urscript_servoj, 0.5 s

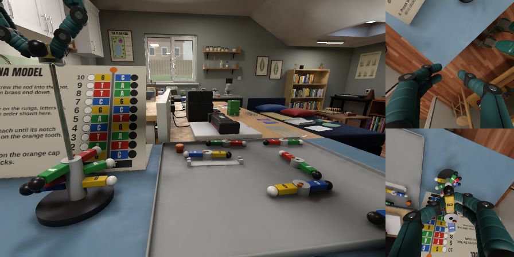R joints 136 36 -94 83 -64 78 159, 489 44 265, 14 5 -99, -5 100 5, 11, tips 0 -14 145, 12 13 147, -12 14 146. L joints 109 85 -66 97 -72 106 -115, 464 333 291, 0 0 -100, -91 -42 0, 30, tips 0 24 145, 12 -23 147, -12 -23 147. Torso joints 447. Base. Head -24 15. Camera 191 -38 217, 88 -39 -26, -40 -91 0
servoj([2.3729, 0.6362, -1.6326, 1.4572, -1.1104, 1.3688, 2.7728]) # right
rq_move(233) # right
set_thumb([0.000, -0.014, 0.145]) # right
set_index([0.012, 0.013, 0.147]) # right
set_middle([-0.012, 0.014, 0.146]) # right
servoj([1.8967, 1.4821, -1.1541, 1.6873, -1.2523, 1.8528, -2.0094]) # left
rq_move(195) # left
set_thumb([0.000, 0.024, 0.145]) # left
set_index([0.012, -0.023, 0.147]) # left
set_middle([-0.012, -0.023, 0.147]) # left
set_torso([0.447])
set_base([0.000, 0.000, 0.0000])
set_head([-0.4158, 0.2623])

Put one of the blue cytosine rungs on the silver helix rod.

servoj([2.3564, 0.6339, -1.6438, 1.4801, -1.1294, 1.3414, 2.7890]) # right
rq_move(255) # right
set_thumb([0.000, 0.010, 0.132]) # right
set_index([0.012, -0.007, 0.138]) # right
set_middle([-0.012, -0.005, 0.139]) # right
set_base([0.000, 0.000, -0.0001])
